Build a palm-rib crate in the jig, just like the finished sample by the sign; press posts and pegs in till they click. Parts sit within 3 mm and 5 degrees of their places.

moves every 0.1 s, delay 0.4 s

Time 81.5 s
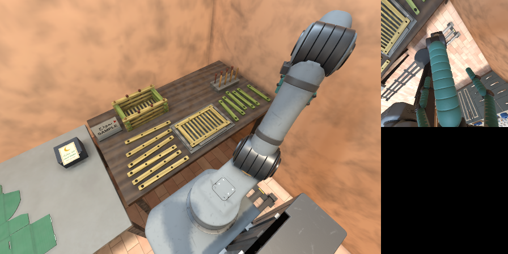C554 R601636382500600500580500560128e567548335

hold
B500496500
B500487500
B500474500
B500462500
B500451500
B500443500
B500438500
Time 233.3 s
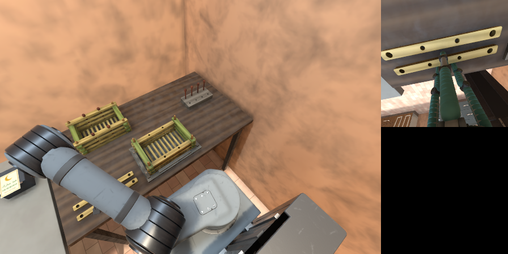C554 R408710302500600501537500593036e424581293

R500483500
R500469500e514476492
R501457500e520468489
R501450500
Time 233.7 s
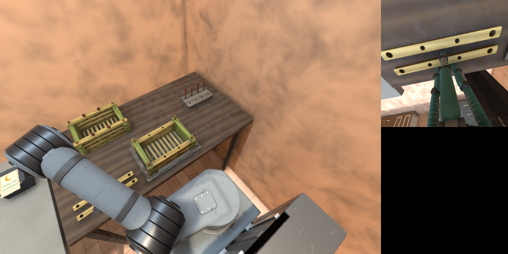C554 R408710302500600500537500593035e424580293

R502449501
R508452506
R517458513
R529473522499501499500
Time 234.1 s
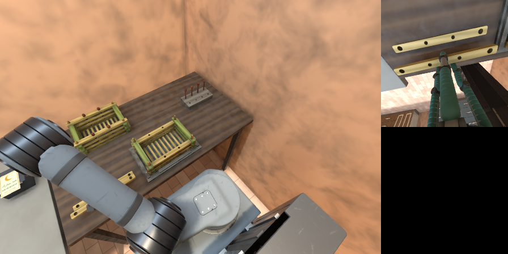C554 R408695303499600501537500593035e430571290

R538489529
R542498533
R542501533
R542501532
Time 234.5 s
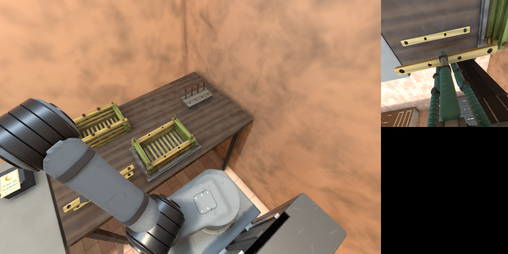C554 R413676306499600501537500593035e442556287

R542501532501501499500
R542501532e521498521
R542501532500501499500e522499521
R543500532
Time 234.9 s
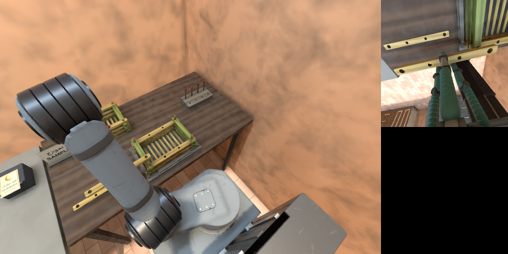C554 R430675320499600500537501593035e451551296

R543500533
R542501533
R542501532500501499500
R540501531
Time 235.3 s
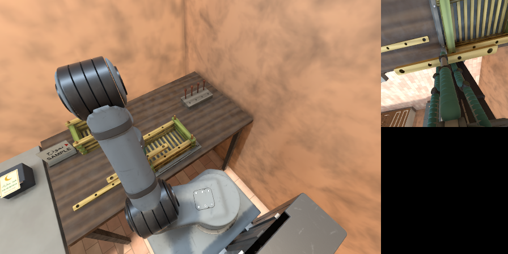C554 R448675333499600500539500592035e460550306

R538501529
R529501522
R518500514
R508500506
